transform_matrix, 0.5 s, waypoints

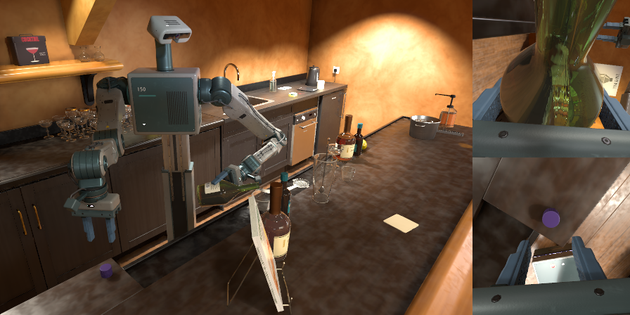R 809 -66 124, 2 0 -100, -11 -99 0, 47. L 429 236 44, 72 -65 -24, 15 -19 97, 95. Camera 1561 272 662, -92 3 -38, 3 100 0
right matrix: 0.994 -0.109 0.018 0.809 -0.109 -0.994 -0.002 -0.066 0.018 0.000 -1.000 0.124; gripper: 0.047
left matrix: 0.675 0.153 0.722 0.429 0.737 -0.189 -0.649 0.236 0.037 0.970 -0.240 0.044; gripper: 0.095

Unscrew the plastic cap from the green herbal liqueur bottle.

right matrix: 0.994 -0.109 0.018 0.808 -0.109 -0.994 -0.003 -0.066 0.018 0.001 -1.000 0.124
left matrix: 0.676 0.146 0.722 0.428 0.736 -0.083 -0.672 0.236 -0.038 0.986 -0.164 0.060; gripper: 0.085
